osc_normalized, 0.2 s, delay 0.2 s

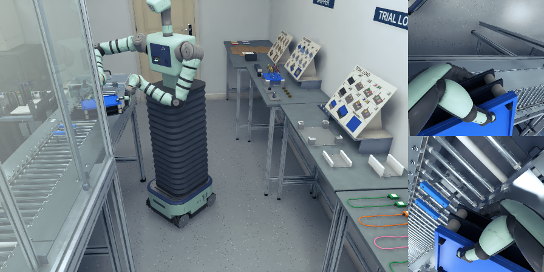R 524 -161 182, 79 62 -1, -1 0 -100, 59, tips 12 7 105, 18 79 105, 3 79 105. L 428 -3 184, 99 15 0, 0 0 100, 60, tips 13 -7 105, 17 -81 105, 3 -80 105. Base. Camera 1346 1540 877, -64 -60 -47, -67 74 -3

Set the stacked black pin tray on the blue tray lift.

[0.000, 0.000, 0.000, 0.000, 0.000, 0.000, -0.10, 0.000, 0.000, 0.000, 0.000, 0.000, 0.000, 0.000, 0.000, 0.000, 0.000, 0.000, 0.000, 0.000, 0.000, 0.000, -0.12, 0.000, 0.000, 0.000, 0.000, 0.000, 0.000, 0.000, 0.000, 0.000, -0.008, -0.020, -0.017]
